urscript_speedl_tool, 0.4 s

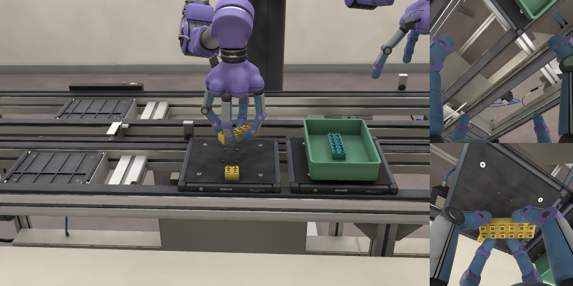R 33 540 1049, 1 100 -2, 94 -2 -34, 44, tips 0 -37 180, 39 -1 180, -1 27 180, -28 1 180. L 502 442 1157, 0 100 0, -100 0 4, 195, tips 0 110 179, 110 0 179, 0 -110 179, -110 0 179. Camera 652, -2 48 88, 100 3 0

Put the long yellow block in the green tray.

speedl(in_tool([-0.007, 0.106, -0.029, -0.02, -0.04, 0.24]), a=5) # right
rq_move(220) # right
set_thumb([0.000, 0.016, -0.010]) # right
set_index([-0.015, 0.003, -0.007]) # right
set_middle([0.009, -0.018, -0.009]) # right
set_ring([0.021, -0.014, -0.012]) # right
speedl(in_tool([0.000, 0.000, 0.000, 0.00, 0.00, 0.00]), a=5) # left
rq_move(0) # left
set_thumb([0.000, 0.000, 0.000]) # left
set_index([0.000, 0.000, 0.000]) # left
set_middle([0.000, 0.000, 0.000]) # left
set_ring([0.000, 0.000, 0.000]) # left
